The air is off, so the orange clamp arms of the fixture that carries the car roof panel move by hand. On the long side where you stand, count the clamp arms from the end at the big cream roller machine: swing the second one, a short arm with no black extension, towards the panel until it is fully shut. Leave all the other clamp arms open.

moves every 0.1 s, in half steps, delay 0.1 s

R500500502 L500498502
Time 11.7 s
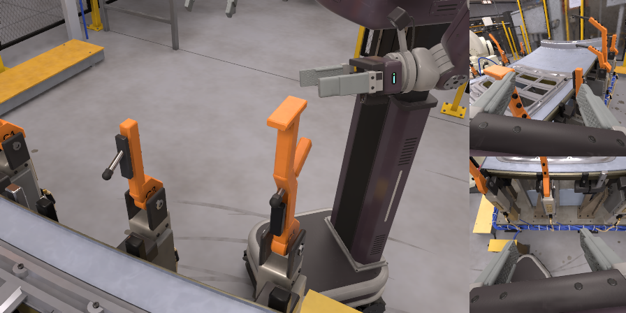C537 R486592519477573435405499531094e520485559 L533581411402507484487534593094e595511403

L493506514499498494500
L479516530494496485500
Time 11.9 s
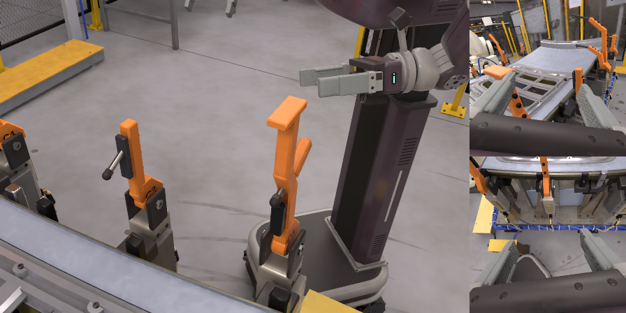C537 R486592519477573436405498531094e520485559 L533581411402508484487534593094e594511403

L462526545492496477500
L448534554491494471500
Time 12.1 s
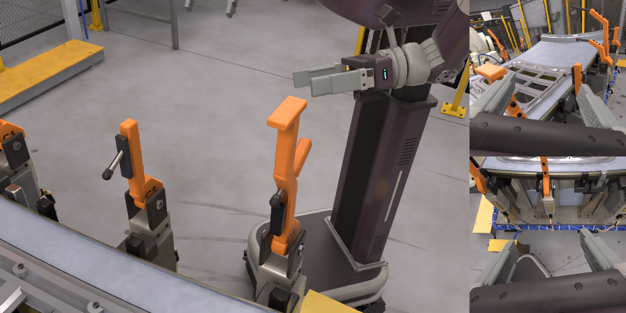C537 R487592519477573436405498531094e520485559 L530584415403514482488537592094e591511403

L440540556489494466500
L436542551489496464500
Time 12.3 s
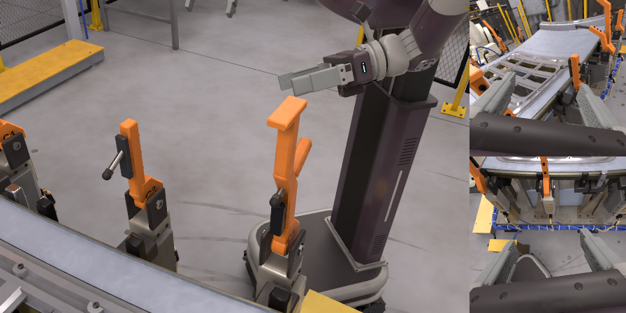C537 R487592519477573436405498531094e520485559 L524588421405525479491541591094e581512403

L433540547489496464500
L433540544491496463460
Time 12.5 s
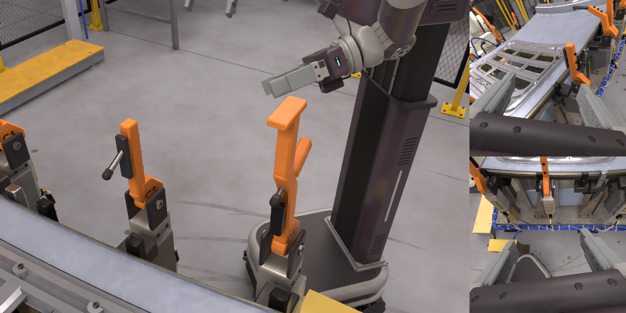C537 R486592519477573436405498531094e520485559 L516593426410537477496546589094e564512406

R501498504 L431538538491498463460
L430536534489498464460
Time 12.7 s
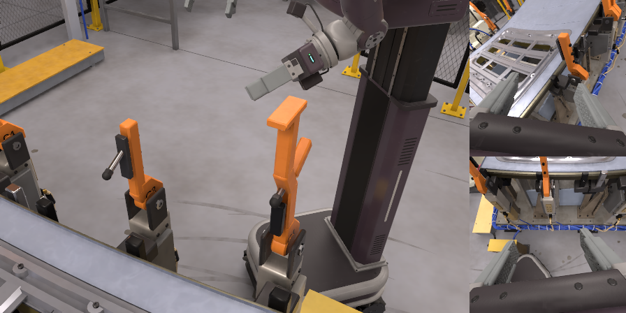C537 R486592519477573436405498531094e520485559 L509598430417549475503549587070e542510416

L429536530491498465460
L427536529493498465460
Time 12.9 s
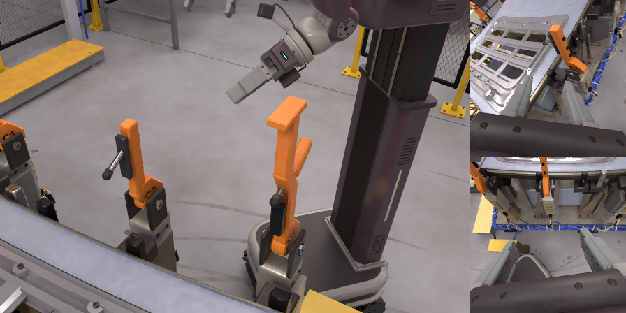C537 R486592519478573436405499531094e520485559 L501603433424559473510552585031e527506431

L426536527493498463484
L428534526495500462500
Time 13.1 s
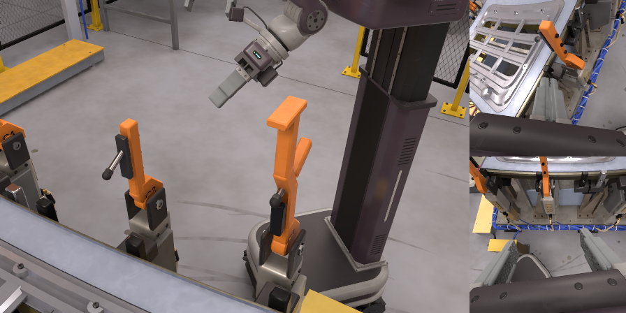C537 R486592519477573436405498531094e520485559 L493607436433568471517553583000e519502444

L428534526495500462500
L430534526495502462500
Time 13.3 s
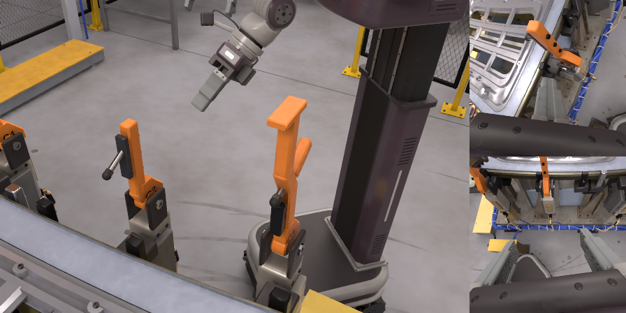C537 R486592519477573436405499531094e520485559 L485612438443576469524552582000e516499453

L436532526497502464500
L443530527498502466500
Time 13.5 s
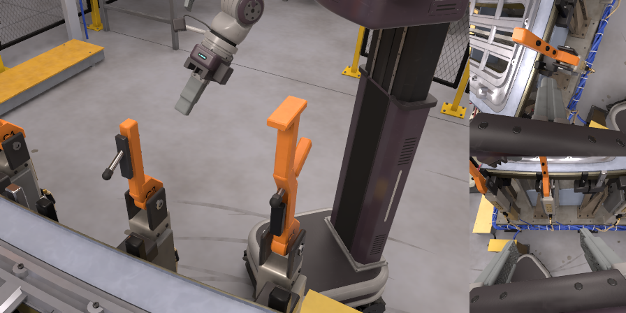C537 R486592519477573436405499531094e520485559 L477616441454583468532549581000e513499460

L453524526499504471500
L466518521501504479500
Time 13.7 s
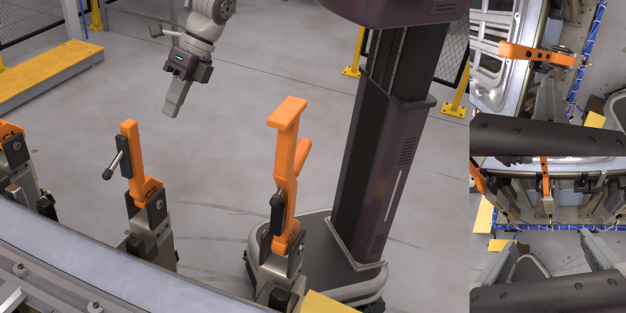C537 R486592519478573436405499531094e520485559 L469620444466589468541544580000e509502465

L481510513501502487500
hold
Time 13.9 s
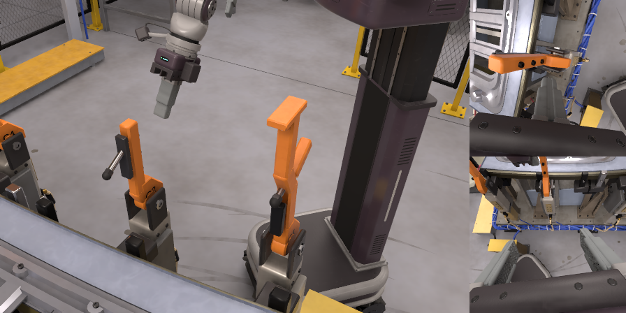C537 R486592519478573435405499531094e520485560 L466621446471590469544542580000e508504467

L502498500
L504498499500500500500
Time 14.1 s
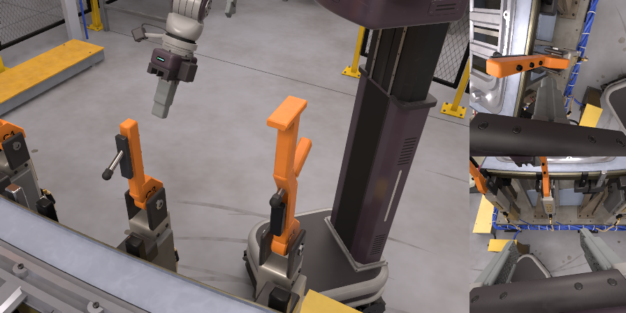C537 R486592519478573435405499531094e520485560 L466621446471591469544541580000e507504467

hold
hold
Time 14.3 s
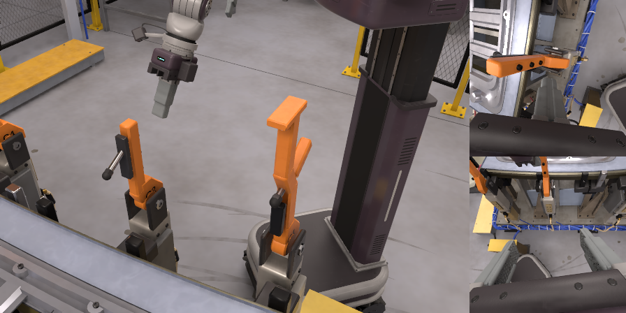C537 R486592519478573435405499531094e520485560 L467621446471591469544541580000e507504467

L495506495
L487516489
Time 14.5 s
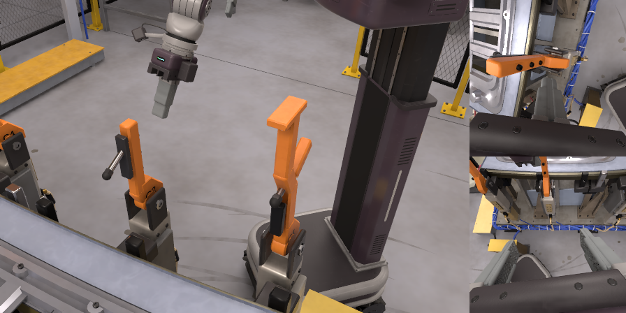C537 R486592519478573435405499531094e520485560 L466622446471591469544541580000e507504467

L478522479
L474524469
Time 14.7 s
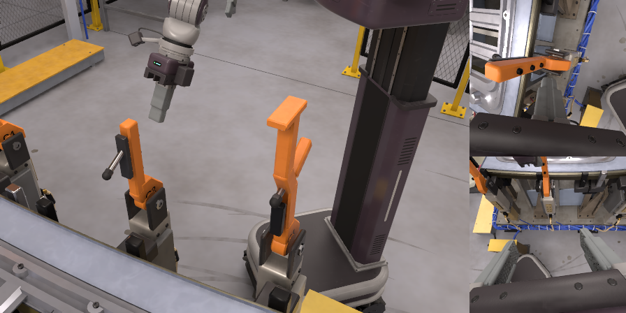C537 R486592519478573435405499531094e520485560 L464624445472591469544541580000e507506466

L472520464
L473512459
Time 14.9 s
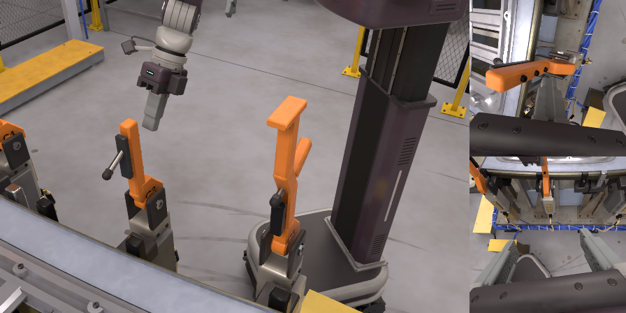C537 R486592519478573435405499531094e520485559 L460628440472591469544541580000e505512462

L475506457
L476502452497500503500
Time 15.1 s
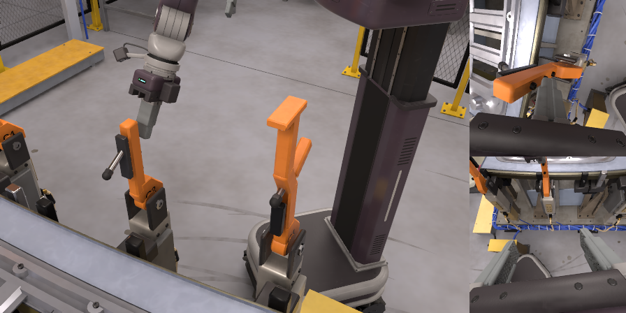C537 R486592519478573435405499531094e520485560 L458628436472591469544541580000e505513460

L472502447495500505500
L464510431496500507500
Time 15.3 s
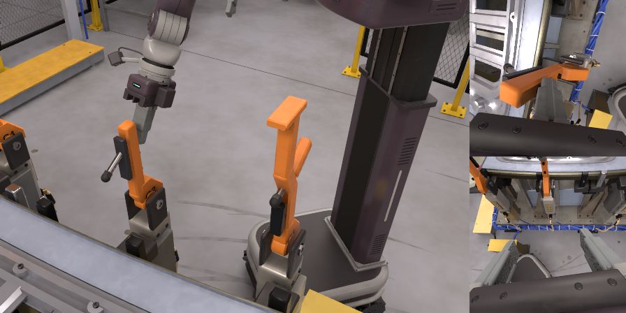C537 R487592520477573435405499531094e520485560 L456629433471590469544542579000e505515458

L457520420494502510500
L456530416494502510500
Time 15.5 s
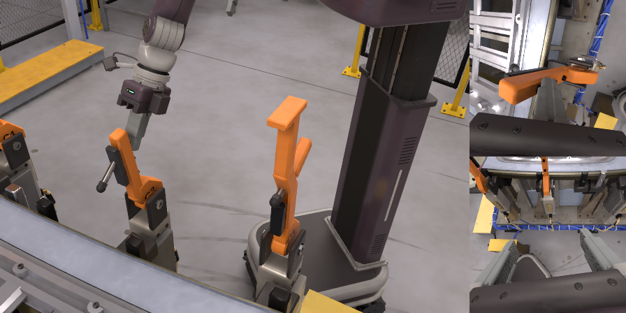C537 R487592520477573435405498531094e520485559 L452630426468589468544544578000e505521452

R496500491 L458538422494500510500
R496500493 L463544427494498508500
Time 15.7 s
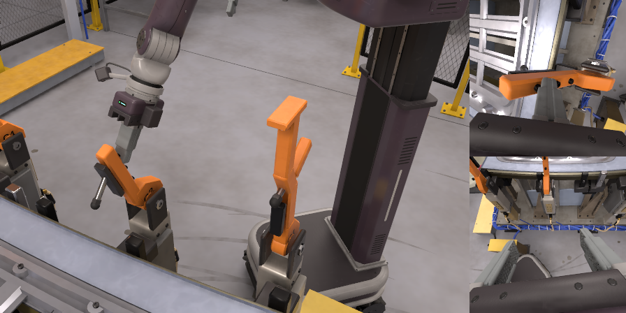C537 R487592520477573435405498531094e520485559 L449633421466588468544545578000e505523450

L468548438494500508500
L474550445
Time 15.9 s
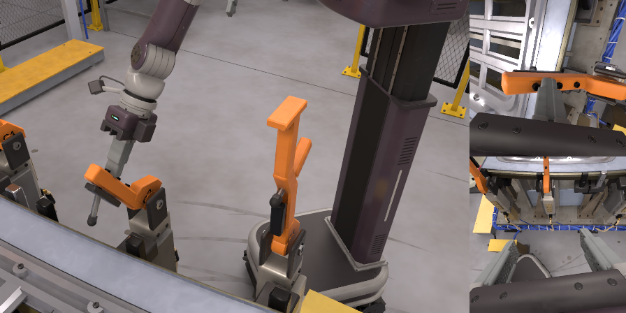C537 R487592520477573435405498531094e520485559 L446637415464587466542548577000e505530447

L478550454497500505500
L485546463497500505500
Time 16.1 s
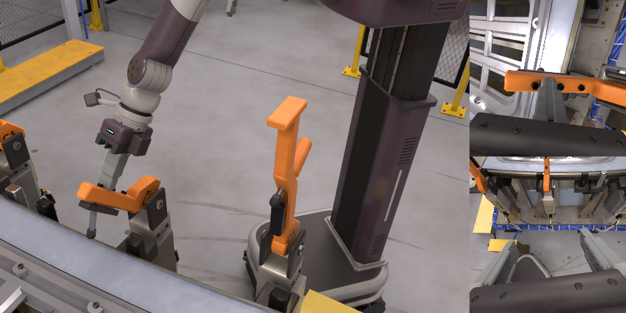C537 R487592520477573435405498531094e520485559 L443641411462586465542549576000e506536445

L488540470497500503500
L492536477497500503500
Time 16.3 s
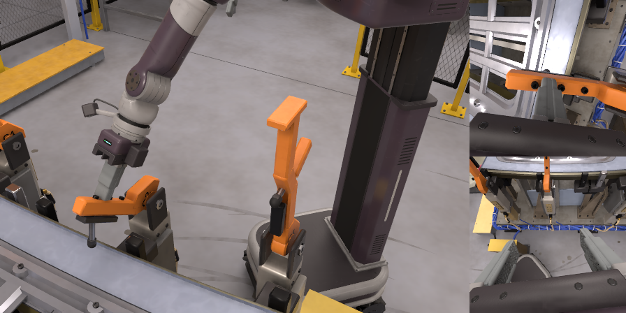C537 R487592520477573435405498531094e520485559 L442644408460585465541551576000e507542444

L496530483
L499524486
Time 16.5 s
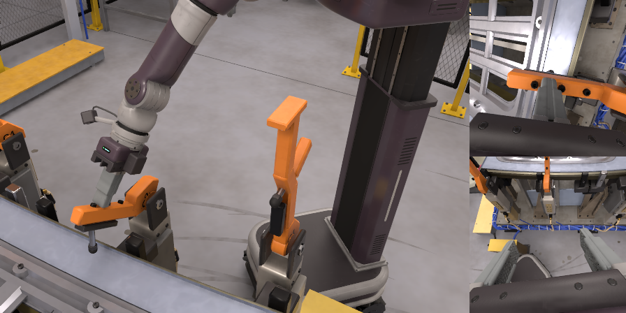C537 R486592520477573435405498531094e520485559 L441647406459584464541552575000e507547444

L499522488
L500522490
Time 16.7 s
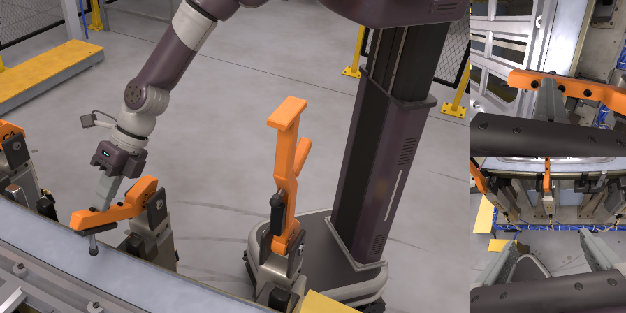C537 R486592520477573435405499531094e520485559 L441648406459584463541552575000e508549444

L500520492
L500518492
